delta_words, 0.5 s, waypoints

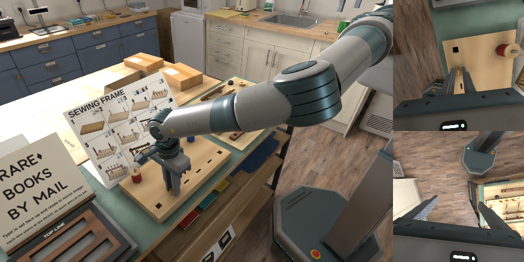R 732 248 1273, 0 100 0, -85 0 -53, 128. L -86 623 492, 0 100 0, -75 0 66, 21. Base. Camera 679, -1 62 79, 100 2 0

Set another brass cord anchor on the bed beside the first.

R right 0 tipaway 0 L right 6 up 35 away 8 tipaway 0 B500500500
